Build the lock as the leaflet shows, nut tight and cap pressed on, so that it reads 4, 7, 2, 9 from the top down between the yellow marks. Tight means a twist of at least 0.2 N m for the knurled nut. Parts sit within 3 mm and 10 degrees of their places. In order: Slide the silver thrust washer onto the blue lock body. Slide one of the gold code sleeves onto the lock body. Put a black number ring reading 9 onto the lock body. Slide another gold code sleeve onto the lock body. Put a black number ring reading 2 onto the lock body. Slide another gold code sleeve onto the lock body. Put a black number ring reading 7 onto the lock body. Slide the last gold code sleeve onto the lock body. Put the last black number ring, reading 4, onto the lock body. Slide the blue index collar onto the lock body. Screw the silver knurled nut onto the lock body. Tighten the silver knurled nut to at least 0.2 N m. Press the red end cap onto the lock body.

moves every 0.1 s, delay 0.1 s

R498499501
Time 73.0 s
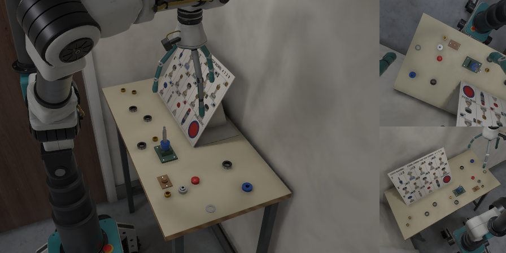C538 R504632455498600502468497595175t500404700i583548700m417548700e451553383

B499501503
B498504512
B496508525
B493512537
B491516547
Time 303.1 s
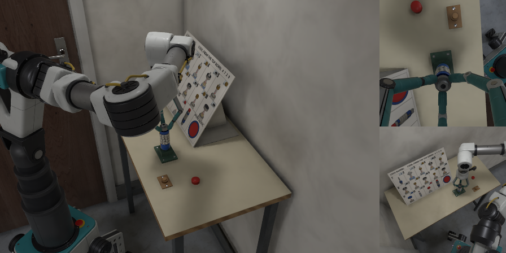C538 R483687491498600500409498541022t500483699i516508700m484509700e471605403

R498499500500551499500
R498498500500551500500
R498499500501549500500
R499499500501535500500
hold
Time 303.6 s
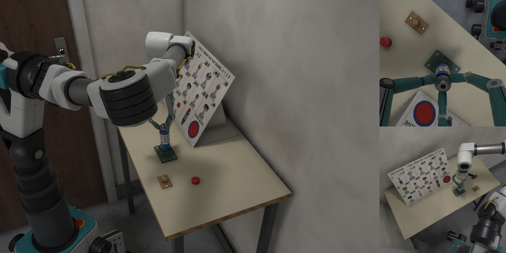C538 R482687489499600501457498590022t500483699i516508700m484509700e469600404

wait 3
Rt500506498i491496497m509495497
Rt500502499i497499499m503498499
Rt500499500i501500500m499500500
Rt500499500i501501500m499501500
Rt500498500i501501500m498501500
Rt500498500i502501500m498501500
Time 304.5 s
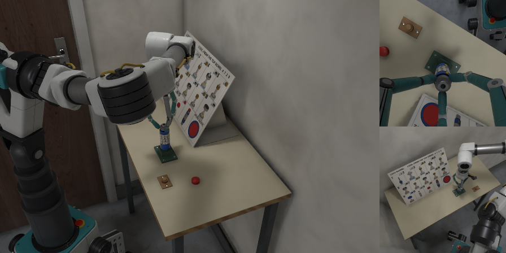C538 R482687489499600502462498592026t500481699i517509700m483509700e469599404

Rt500496500i503502500m497502500
hold
hold
hold
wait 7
R498499500500493500500
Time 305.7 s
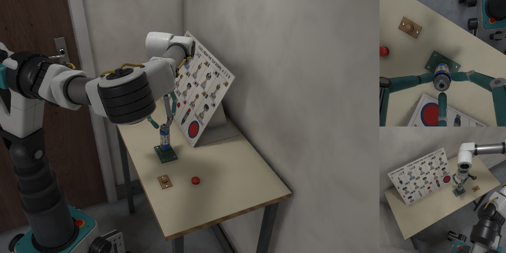C538 R482687489499600502462498592034t500477699i521511700m480511700e469599404

R498499500500481500500
R498499500500470500500
R499498500499463500500
R499498499499461500500
R499499499499461500500
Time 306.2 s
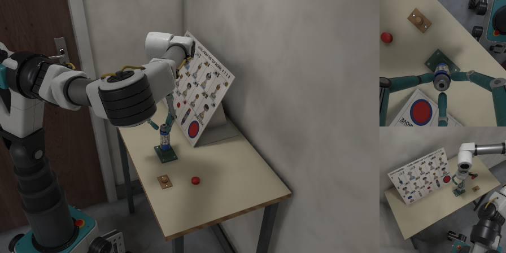C538 R483687490498600501437498578034t500477699i520511700m480511700e469601403

R498499500500461500500
R498499500500461500500
R498498501500461500500
R498499500499461500500
R499499500499461500500
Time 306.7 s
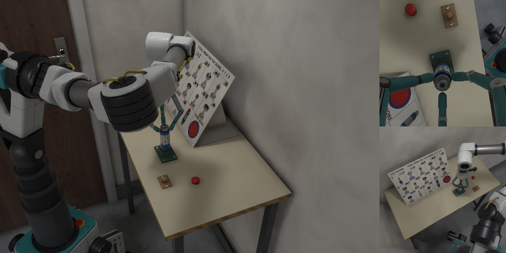C538 R483687491498600499405498531034t500477699i520511700m480511700e470604403

R499499500500461500500
R499499500500461500500
R498499500500460500500
R498498500500460500500
R498498500500461500500
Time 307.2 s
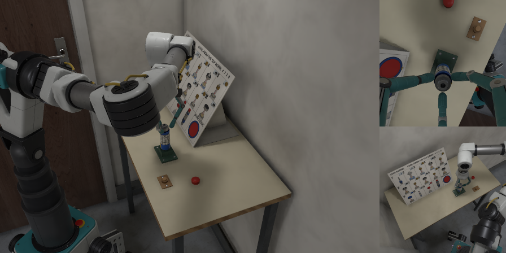C538 R482687492499600498404498473034t500477699i520511700m480511700e471606403

R498498500499461500500
R498499500499461500500
R499499501500461500500
R499499500500461500500
R498499500500461500500
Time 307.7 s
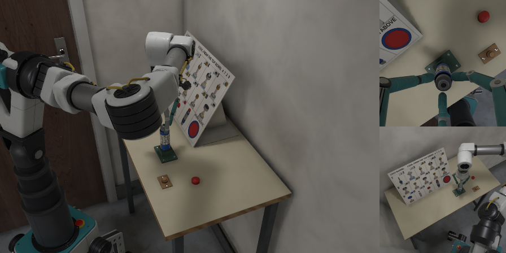C538 R480687493500600497439497421034t500477699i521511700m480511700e472609403

R498499500500460500500
R498499500500460500500
R499498499500461500500
R499498499499461499500
R499499500499461499500
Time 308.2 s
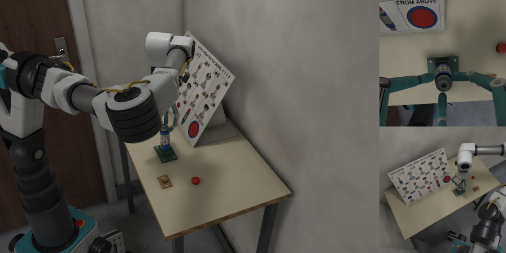C538 R479687492502600497487497401034t500477699i521511700m480511700e472610402

R498499501500461500500
R498499501500468500500
R498498500500480500500
hold
hold
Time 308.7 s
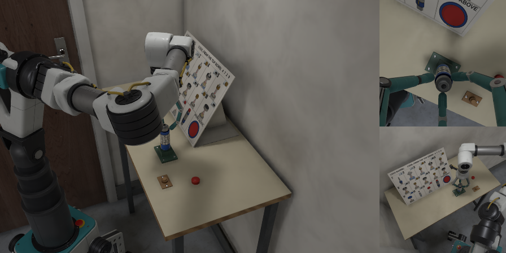C538 R478687492503600498537497407034t500477699i521511700m480511700e472611402

hold
R499499500
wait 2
Rt500505500i494497499m505497499
hold
Rt500505500m505498500
Rt500505500i500501500m500501500
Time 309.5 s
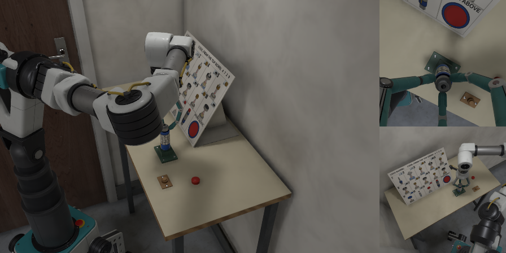C538 R478687492503600498538497407025t500481699i517509699m483509699e472611402

hold
Rt500503499i495497498m505497498
Rt500506497i489493496m511493496
Rt500506497i488493496m512493496
hold
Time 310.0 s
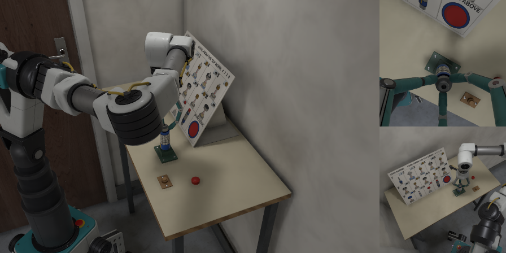C538 R478687492503600498538497407023t500484699i516509699m484509699e472611402

hold
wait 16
R498498500500508500500
R498498500500523500500
R498498500500537500500
R498498500501545500500
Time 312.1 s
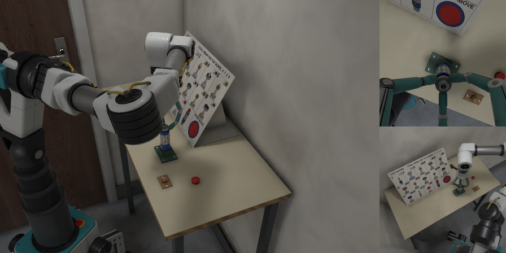C538 R478687492503600497517497402023t500483699i516508699m484510699e472610402

R498498500501548500500
R498498500501548499500t500507498m509493497
R498498500500548499500
R498499500500548500500
R498499500501548500500
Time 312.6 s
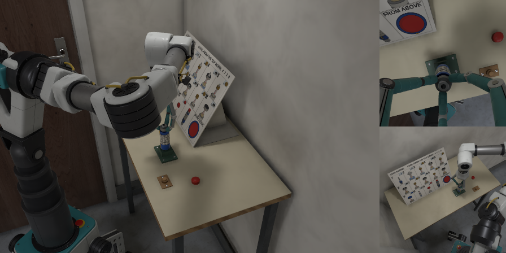C538 R480687493501600497456497410023t500483699i516508699m484509699e471607403

R499498500501548500500
R498498500501548500500
R498498500500548500500
R498499500500548500500
R498499501500548499500
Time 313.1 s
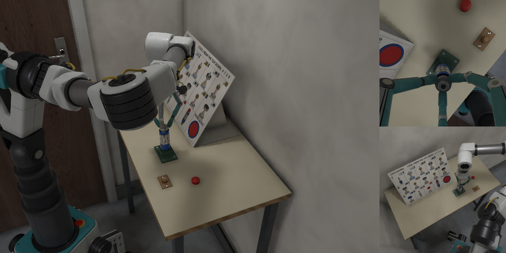C538 R481687492499600497405498467023t500483699i516508699m484509699e469601403

R498499501501548499500
R498498500501548499500
R498498500501549500500
R498499500501549500500
R499499501501548500500i488496497
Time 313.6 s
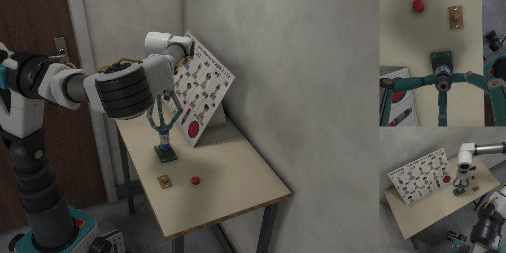C538 R482687491498600499405499531023t500483699i516508699m484509699e468597404

R499499501500548500500
R499498501500548500500
R499499500500540500500
R498499500501525500500
hold
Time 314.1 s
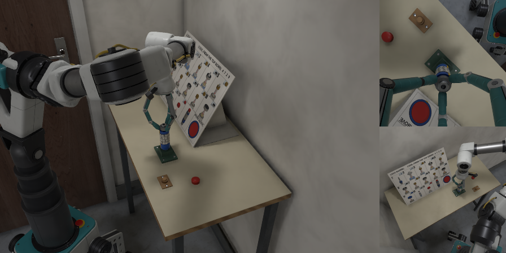C538 R482687490498600501446498584022t500484699i515509699m483509699e465589407

hold
hold
hold
Rt500503499i495497498m505497498e493483506
Rt500501500i500500501m501500500e486466514
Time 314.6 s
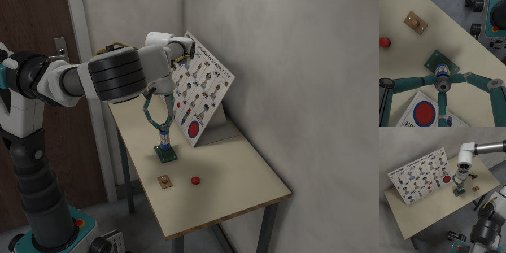C538 R482687490498600502448498586023t500483699i515509699m483509699e464587407

Rt500499500i501501500m499501500e486466515
Rt500498500i501501500m499501500
Rt500498500i502501500m498501500
Rt500498500i502502500m498501500
Rt500498500i502501500
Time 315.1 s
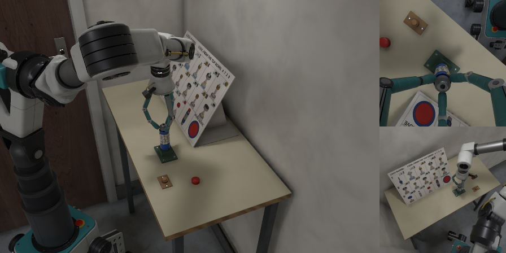C538 R482687490498600501448498586029t500480699i518511700m481510699e461578411

R499498500
hold
hold
hold
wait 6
R499499499500494499500
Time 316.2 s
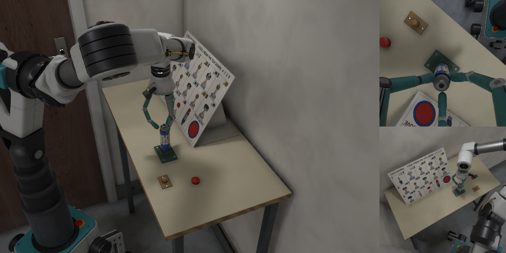C538 R482687490498600501448498586031t500478699i519511700m480511699e461578411

R499499499500486499500
R499499499499468500500
R499499499499451500500i501501500
R499499500499440500500t500499500m500501500
R499499500500435500500
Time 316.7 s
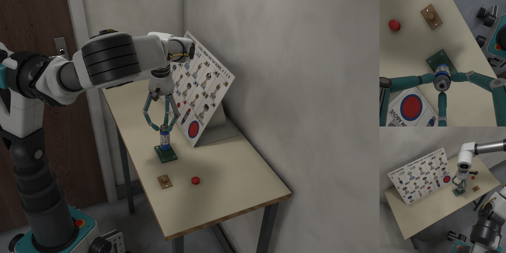C538 R483687490498600500419498558032t500478699i519511700m480511699e462582409

R498499500499433500500
R498499500499433500500t500499500
R498499500499433500500
R498498500499433500500e508525492
R499498501499433500500
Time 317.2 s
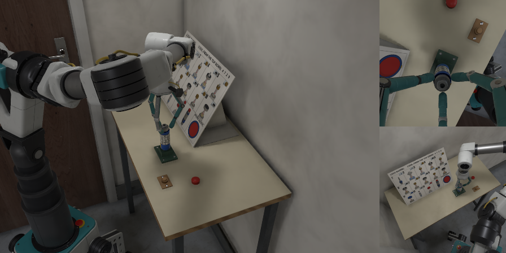C538 R481687492499600497410498456033t500477699i520512700m480512699e467594404

R499499501499433500500
R499499501499433500500
R498499500499432500500
R498498500499432500500
R498498500499432501500
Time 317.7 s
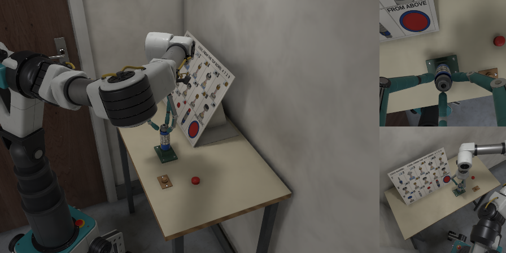C538 R479687492502600497488497401033t500477699i520512700m480512699e470602403

R499498500499433501500e502515496
R499499500500433500500
R498499500500433500500
R498499499499433500500
R498499500499433500500
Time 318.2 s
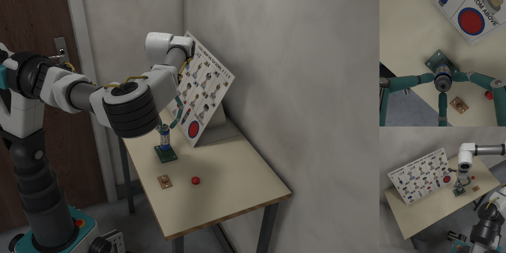C538 R478687491504600499570496428033t500477699i520512700m480512699e470607402

R499499500499433501500
R498499500499432501500
R498498500499432500500
R498499500500432500500e501510497
R498499500500434500500
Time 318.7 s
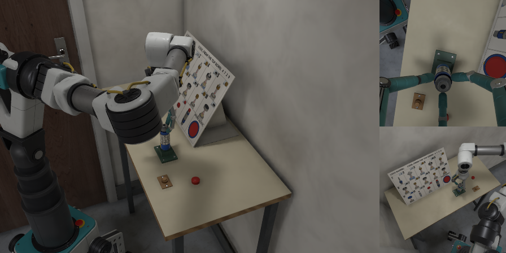C538 R479687488503600501598497520033t500477699i520512700m480512699e472610402

R499499500499442500500
R499499500499452500500
R499499501499469500500
hold
hold
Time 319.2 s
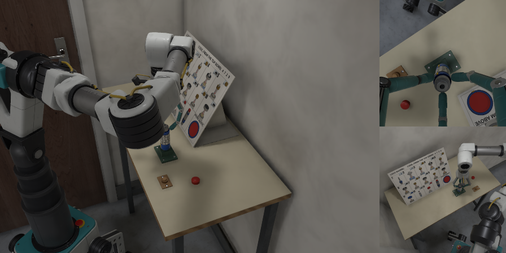C538 R480687488502600502560497580033t500477699i520512700m480512699e473614402

hold
hold
Rt500502500i498498500m502499500
Rt500504500i496497500m504498500
Ri496497500
Rt500504500i495497500m504498500
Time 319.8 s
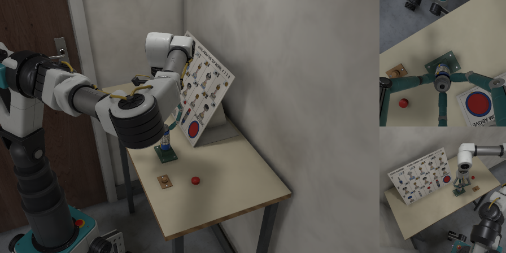C538 R480687488502600502559497580026t500480699i517509700m483510700e473614402

Rt500504500i495498500m500499500
Rt500501500i498499499m502499499
Rt500505498i491495497m509494497
Rt500511496i485491494m517490494
Rt500510497i487492495m514492495
Ri487493495
Rm513492495
Ri486493495
Rt500510497m514491495
hold
Ri485492494
R498498500500505500500t500511497i484492494m515490494
R498499500500515500500
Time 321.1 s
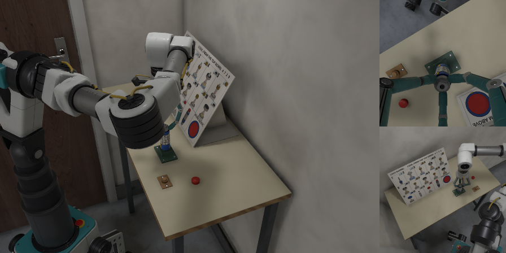C538 R480688488502600502560497580022t500482699i515508699m484509699e473614402

R498499500501529500500t500512496m516490494
R499499500501543500500i483492493
R499500500501552500500i483491493m517489493
R499500500500556500500
R498500500500558499500
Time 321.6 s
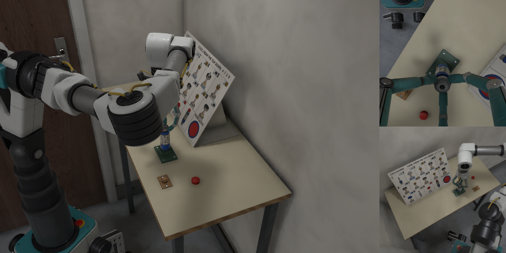C538 R479688488503600502592497540022t500482698i514507699m485510699e473612402

R498500499500559499500t500508498i487495496m512490496
R498500499501559499500t500510497i484494494m514488494
R498499500501559500500t500512496i481493493m516487493
R498499500501558500500t500513496i480492493m517486493
R498500500501558500500
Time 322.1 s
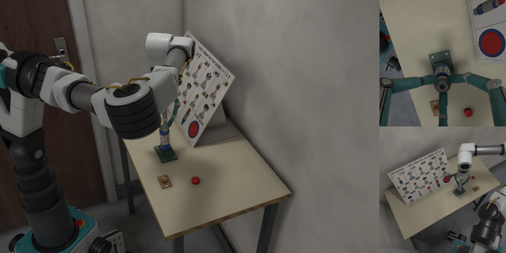C538 R478688490503600499586497449022t500482698i514508699m484510699e471607403

R498500500501559499500
R498499500500559499500
R498499500500559500500
R498500500501559500500i482489493m519489493
R499499500501559499500
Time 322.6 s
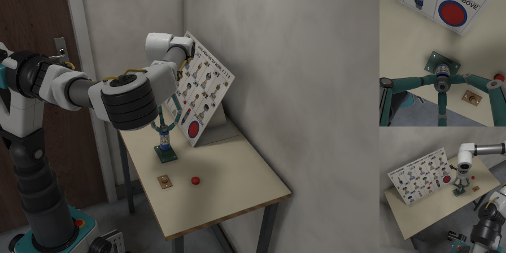C538 R478688492502600497525496403022t500482698i514509699m484508699e470603403

R498499500501558499500
R499500501501558500500
R498500501501559500500
R499499500501559500500
R499499500500559499500
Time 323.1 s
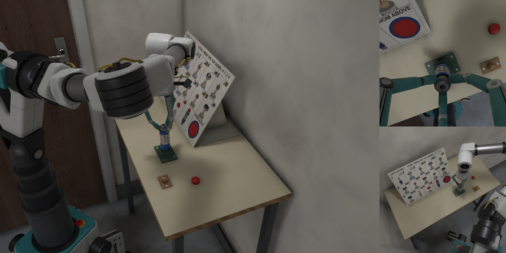C538 R480688493500600497442498418022t500482698i514508699m484509699e468596404

R498499500500559499500
R498500500500559500500
R498499501501558500500
R499499500501558500500
R499499500501559499500
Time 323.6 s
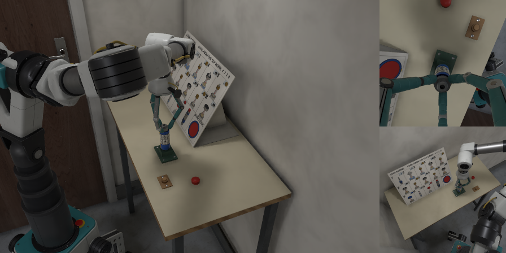C538 R482688492498600498400498491022t500482698i514508699m485509699e465588407

R499500500500559499500
R498500500500559499500
R499499501501559500500
R499499500501559500500
R499500500501556500500
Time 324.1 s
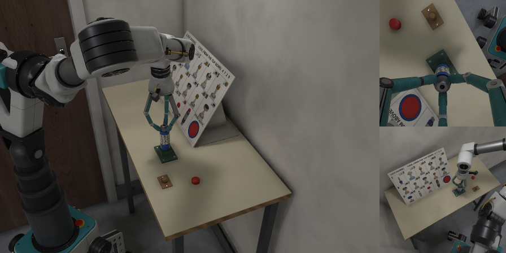C538 R483688490498600500429498570022t500482698i514508699m485509699e461577412

R499500500501548499500
R499499500500538499500
R499499500500523500500
hold
hold
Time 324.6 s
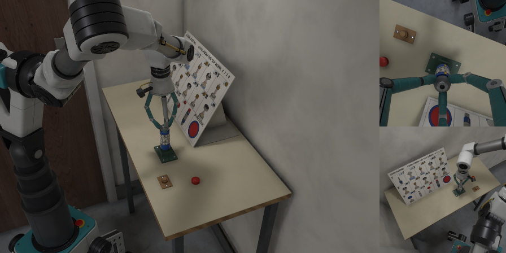C538 R482688489499600501480498598022t500482698i514508699m485509699e456567419

hold
Rt500512496i482491493m518489493
Rt500506498i491496497m509495497
Rt500499500i500500501m500500501
Ri501500500m499501500
Rt500499500i501501500m499501500
Rt500498500i501501499m498501499
Rt500497500i502502500m497501500
R498499500t500497500i502501500
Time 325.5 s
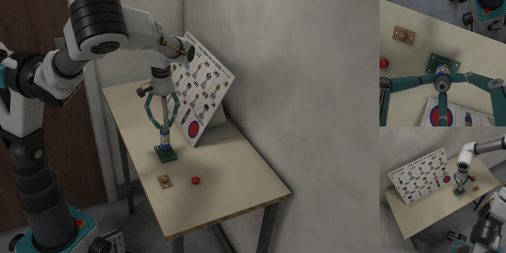C538 R482688489499600502480498598029t500479699i517510699m482511699e456567419

Rt500499500i502501500m498501500
Ri503502500
Rt500499501m499501500
Ri502501500
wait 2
R498498500500495500500e505512490
R498498500500487500500e509522483
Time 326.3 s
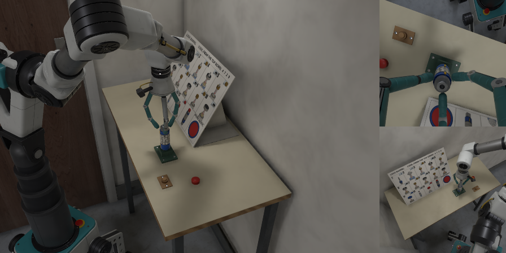C538 R482688489499600501479498598035t500476700i521512699m479512699e456568418

R499498500500469500500
R499498500500452500500
R499498500500440500500
R499499500499435500500
R499499500499434500500
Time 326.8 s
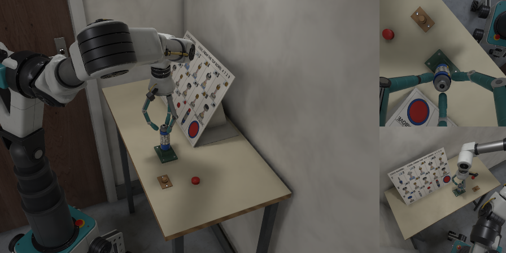C538 R483688490498600501423498564035t500476700i521512699m479512699e461580410

R499499500499433500500
R499499500499433500500
R498499500500433500500
R498499500500434500500
R498499500499434500500
